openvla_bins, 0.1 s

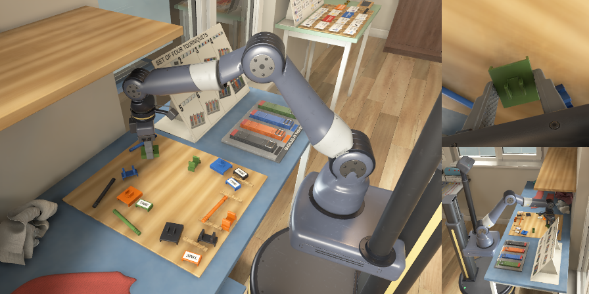R -219 8 1016, -1 78 63, 20 62 -76, 45. Base. Camera 698, 0 -78 -63

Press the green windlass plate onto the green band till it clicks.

147 124 132 128 132 132 82 128 128 128
